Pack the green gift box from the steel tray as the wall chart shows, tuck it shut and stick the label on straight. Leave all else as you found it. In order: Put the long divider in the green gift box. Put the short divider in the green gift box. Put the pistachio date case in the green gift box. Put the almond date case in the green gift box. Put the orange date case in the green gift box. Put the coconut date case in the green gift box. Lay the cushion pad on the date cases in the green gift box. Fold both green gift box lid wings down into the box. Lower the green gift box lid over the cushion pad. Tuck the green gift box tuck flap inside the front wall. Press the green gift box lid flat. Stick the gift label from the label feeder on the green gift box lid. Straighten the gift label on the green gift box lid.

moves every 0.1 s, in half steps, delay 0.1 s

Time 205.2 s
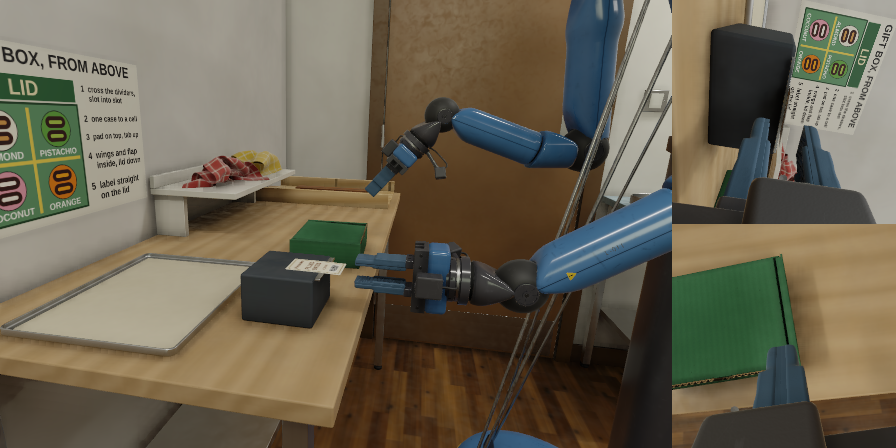C514 R518537496436577510515500599000e634508486 L506551402402500521500400500024e624499379

L493500501
L481500502500500500494
L474500503
L471498505
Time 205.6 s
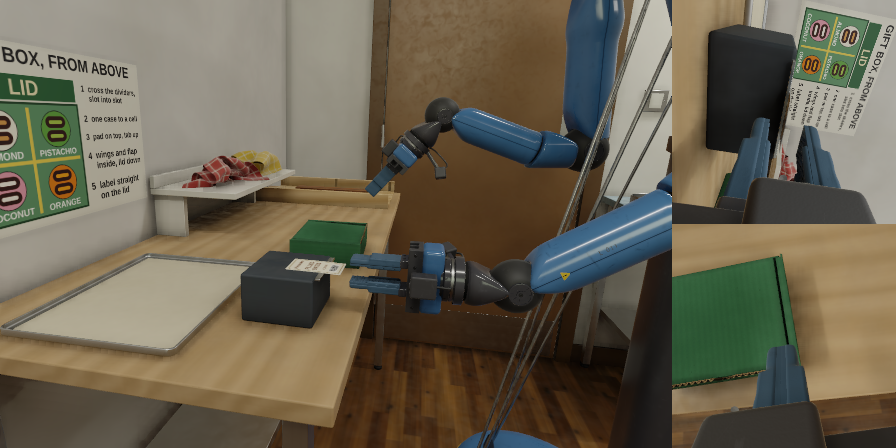C514 R518537496436577510515500599000e634508486 L504551402402500521500400500024e623500379

L471498505
L474500503
L481500502500500500494
L491500502
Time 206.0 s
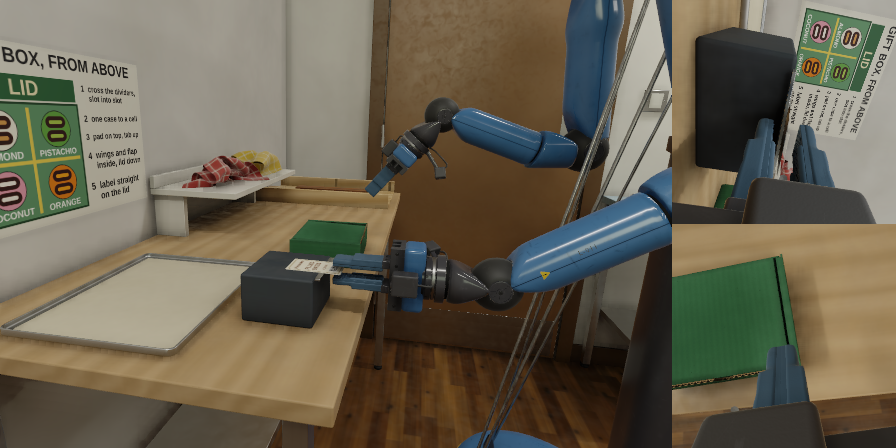C514 R518537496436577510515500599000e634508486 L497551403402500520500400500012e618502380

L496498501
hold
hold
L500500500500500500496
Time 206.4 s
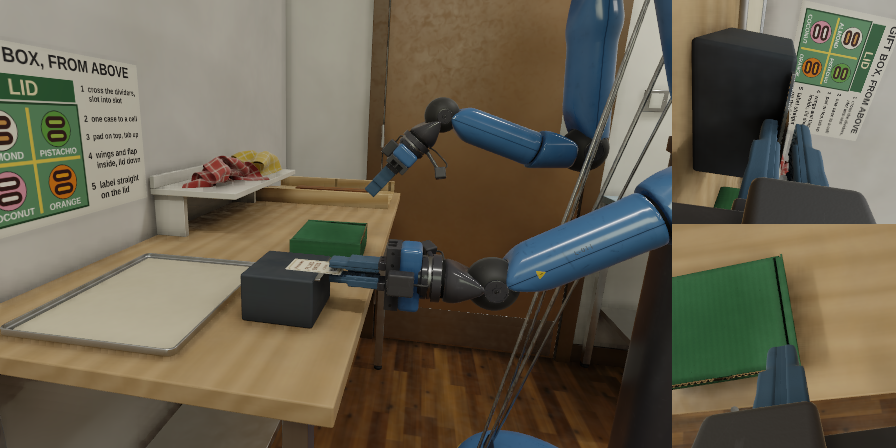C514 R518537496436577510515500599000e634508486 L497550403402500521500400500012e617502381

hold
L500500500500500500497
hold
hold
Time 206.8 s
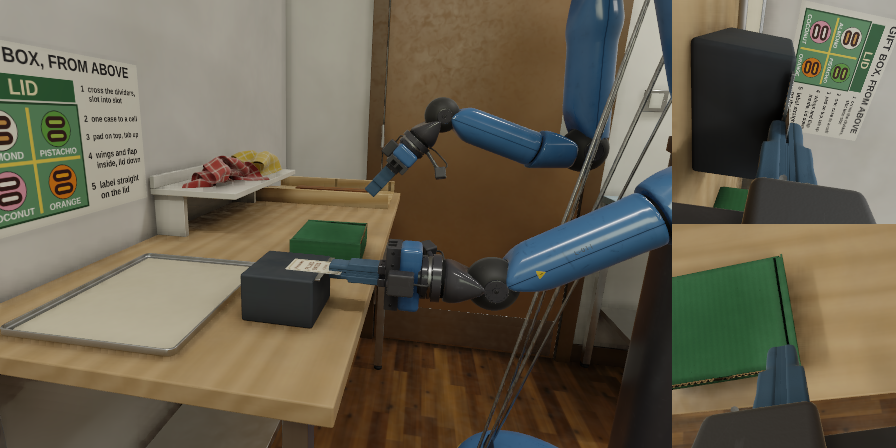C514 R518537496436577510515500599000e634508486 L497550403402500521500400500000e617502381

hold
L500500500499500498500
L500496500497500497500
L502494499498500494500
L503492500499500493500
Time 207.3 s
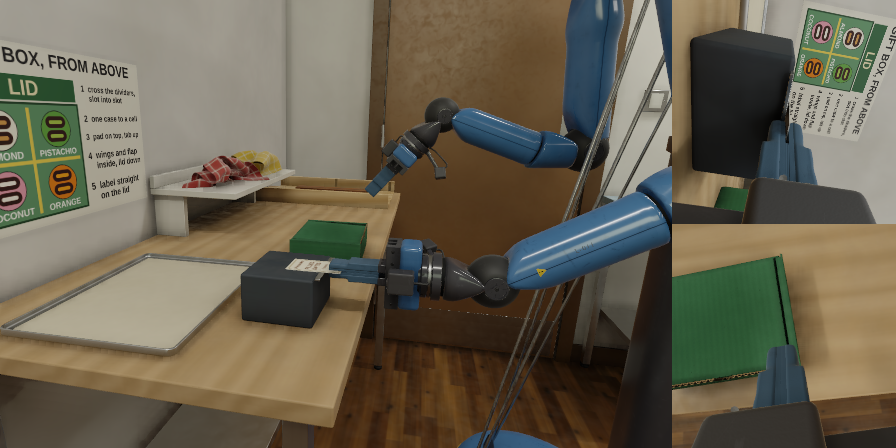C514 R518537496436577510515500599000e634508486 L497550403402502521498400501000e618502380

L504490499498500491500
L504490499497500493500
L503490497498500494500
L503490500499500493500
